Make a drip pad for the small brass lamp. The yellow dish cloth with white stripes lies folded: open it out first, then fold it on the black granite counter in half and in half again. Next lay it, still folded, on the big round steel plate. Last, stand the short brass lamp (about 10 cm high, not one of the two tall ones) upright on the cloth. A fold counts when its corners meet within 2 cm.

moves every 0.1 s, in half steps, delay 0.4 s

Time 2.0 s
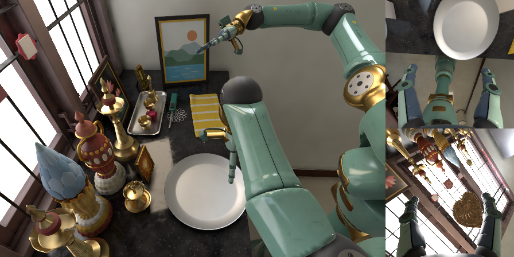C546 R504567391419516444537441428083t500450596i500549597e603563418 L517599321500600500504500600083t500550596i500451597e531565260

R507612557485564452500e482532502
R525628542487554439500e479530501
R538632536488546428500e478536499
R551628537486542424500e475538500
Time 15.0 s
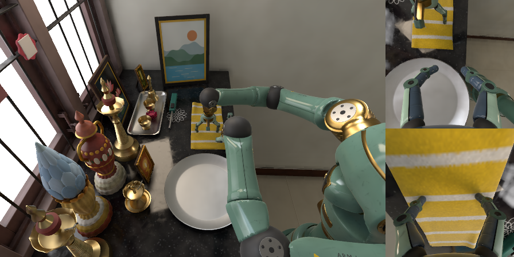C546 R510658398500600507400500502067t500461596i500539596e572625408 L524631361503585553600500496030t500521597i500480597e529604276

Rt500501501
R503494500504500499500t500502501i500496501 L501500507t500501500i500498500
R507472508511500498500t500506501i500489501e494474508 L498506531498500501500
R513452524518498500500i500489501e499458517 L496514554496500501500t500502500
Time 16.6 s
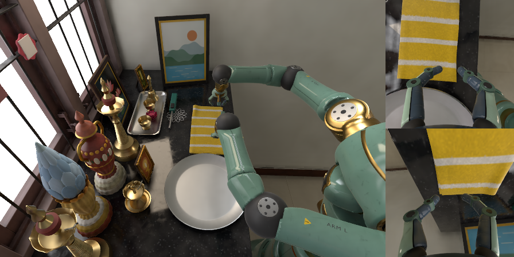C546 R523647427501597525400500504029t500481597i500521597e585611417 L521646379502586550600500495018t500515595i500486595e534610295

R503504497t500497501 L503506497499500498500
R507524499 L504528499499500496500
R508540501499500498500i500501500 L504544499499500496500
R506542500 L504544499
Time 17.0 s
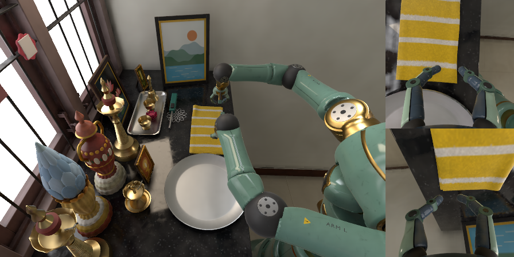C546 R523647429502597526400500504020t500485596i500515596e586610417 L521646379502586550600500496024t500517596i500483597e535610295

R503534497 L505534496
R503516497 L502518496500500500500
hold
L503498497
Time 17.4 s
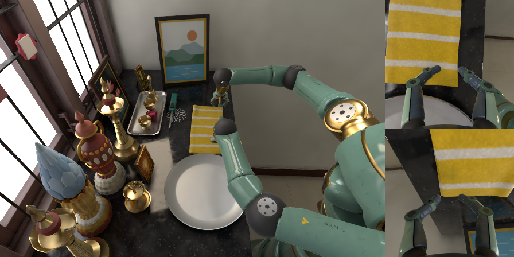C546 R524653430502597525400501504023t500482596i500517597e587611418 L521653379504587550600497496024t500518596i500483597e536613296

hold
L503498497
L503502497
L503504497
L503504497
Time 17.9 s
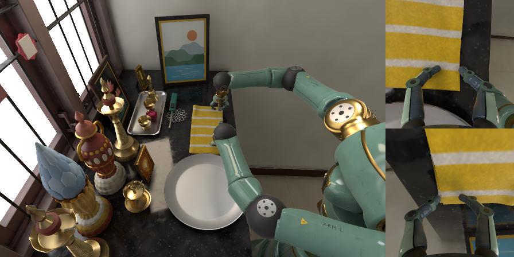C546 R524657430502597525400501504024t500482596i500517597e587612417 L521657379505587549600497496024t500518596i500483597e536616297

L503504497
L502506496
L502506496
L503498497
hold
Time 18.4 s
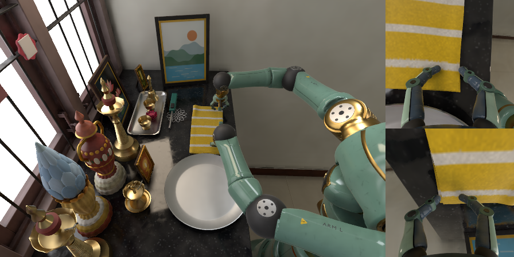C546 R524657430502597525400501504024t500482596i500517597e587612417 L521658379505587549600497496024t500518596i500483597e537616297

hold
hold
hold
hold
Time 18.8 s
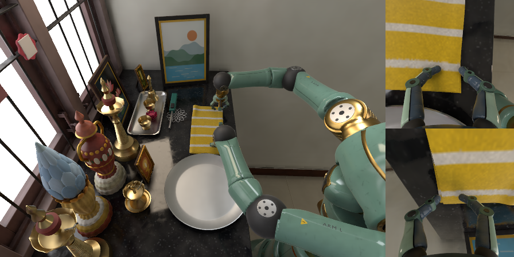C546 R524657430502597525400501504024t500482596i500517597e587612417 L521658379504587550600498496024t500518596i500483596e537617297

Li500499501
R503500497
R503502497
R503504497
R503506497
R502506499
R502504499
R503504497
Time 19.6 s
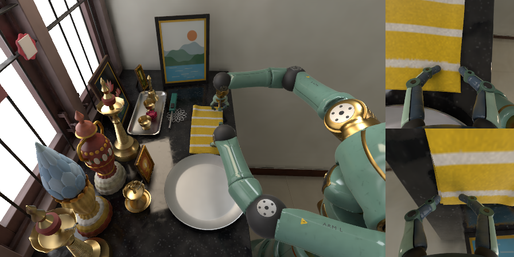C546 R524657430502597525400501504024t500482596i500517597e587612417 L521658379504587549600497496024t500518596i500483597e537617297

R503506497
R503498497i500501501 L503498497
hold
hold
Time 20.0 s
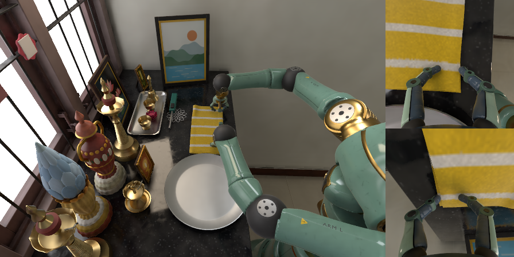C546 R524658430502597525400501504023t500482596i500517596e587612417 L521658379504587549600497496024t500518596i500483597e537617297

Ri500501501 Li500499500
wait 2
Rt500505500i500496501 Lt500495500i500505500
hold
Rt500505500i500495500 Lt500495500i500505500
Rt500505500i500494500 Lt500495500i500506500
Rt500505500i500495500 Lt500495500i500506500
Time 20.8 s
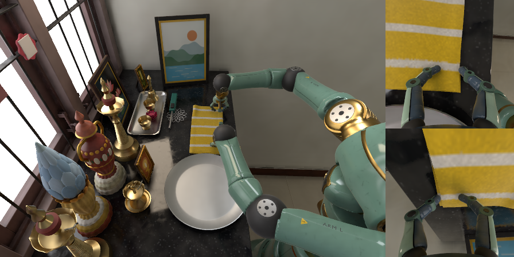C546 R524658430502597525400501504023t500483596i500517597e587612417 L522658379505587549600497496024t500517597i500483597e537616297

Rt500505500i500495500 Lt500495500i500506500
Rt500506500i500495500 Lt500494500i500506500
Rt500506500i500495500 Lt500494500i500506500
Rt500506500i500495500 Lt500494500i500506500
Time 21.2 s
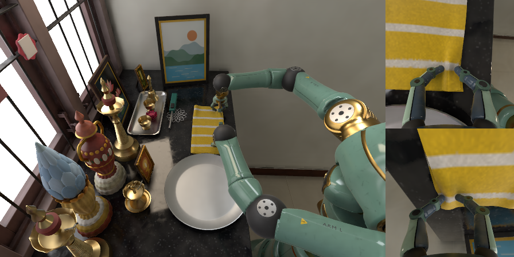C546 R524658430502597525400501504011t500489597i500511597e587612417 L521658379505587549600497496011t500511597i500489597e537617297

Rt500506500i500495500 Lt500494499i500507499
Rt500507499i500494499 Lt500493499i500508499
Rt500504498i500495498 Lt500495498i500508497
Rt500509495i500488495 Lt500490495i500514493
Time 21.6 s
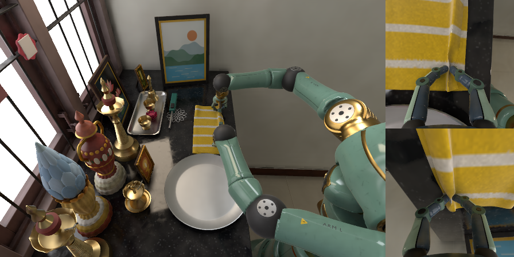C546 R524658430502597525400501504002t500495597i500508597e587612417 L522658379505587549600497496000t500505597i500494598e537616297

Ri500487494 Lt500489495i500515493
Lt500489495
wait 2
R497488500 L497488497
R493476501 L493476498
R492470499 L492470499
R495472497 L495472497
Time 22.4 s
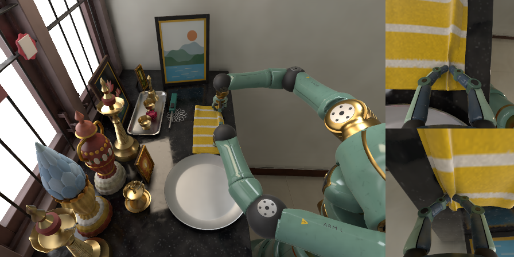C546 R524658430502597525400501504000t500496598i500508597e587612417 L522658379505587550600497496000t500504598i500494599e537616297

R497480497 L499482496
hold
hold
hold
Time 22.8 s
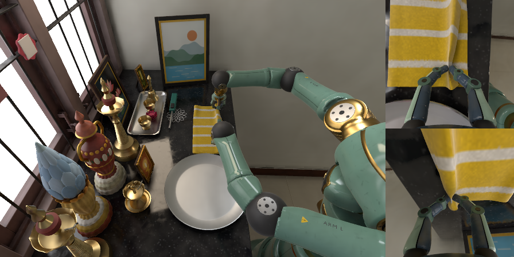C546 R522654430502597525400501504000t500496598i500508597e585612417 L520654380505587549600497496000t500504598i500494599e536614297

R507508499
R511518498
R514522498
R513520497
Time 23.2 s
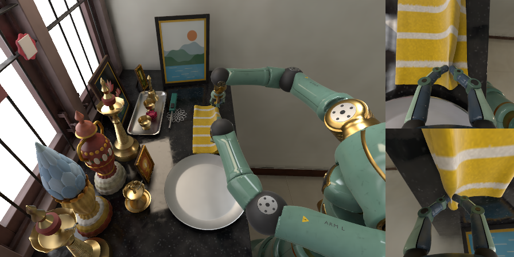C546 R522652430502597525400501504000t500496598i500508597e584612417 L519652379505587549600497496000t500504598i500494599e536613297

hold
hold
R503498497
hold
